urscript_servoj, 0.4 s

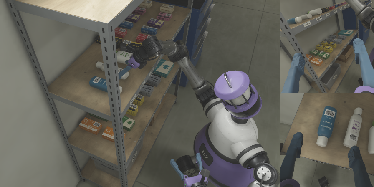R joints 150 27 -109 63 -88 109 64, 516 -321 668, 49 -42 -77, -67 -74 -2, 94. L joints 51 33 -11 116 -60 73 -23, 388 111 480, -9 -99 -7, -100 9 -1, 100. Torso joints 46. Camera 737 514 1404, -23 -65 -72, -94 34 0
servoj([2.6211, 0.4666, -1.9008, 1.0940, -1.5274, 1.9094, 1.1134]) # right
rq_move(16) # right
servoj([0.8931, 0.5673, -0.2000, 2.0232, -1.0477, 1.2746, -0.4100]) # left
rq_move(0) # left
set_torso([0.046])

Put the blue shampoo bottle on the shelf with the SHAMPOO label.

halt
